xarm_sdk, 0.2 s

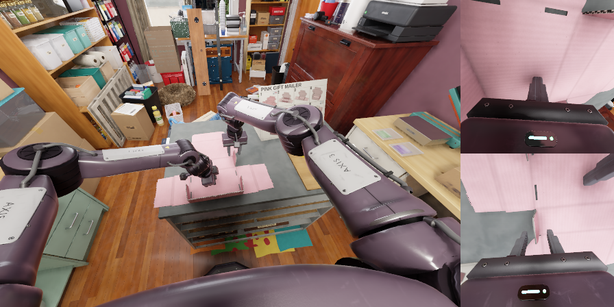R 636 -107 65, 0 0 -100, -3 100 0, 40. L 537 7 17, 29 -24 -92, 96 7 29, 0. Base. Head -9 49. Camera 132 -11 648, 65 -10 -75, -15 -99 0
right.set_servo_cartesian([636.3, -107.1, 64.8, -179.8, -0.1, -178.5])
right.set_gripper_position(309)
left.set_servo_cartesian([536.7, 6.6, 16.9, 162.8, 14.5, 89.5])
left.set_gripper_position(0)
base.move(0.0, 0.0, 0.0)
head.move(-8.5, 48.7)

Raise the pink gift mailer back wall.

right.set_servo_cartesian([636.8, -106.9, 51.8, -179.7, 0.3, -178.5])
right.set_gripper_position(263)
left.set_servo_cartesian([536.1, 8.6, 7.5, 163.2, 14.1, 89.6])
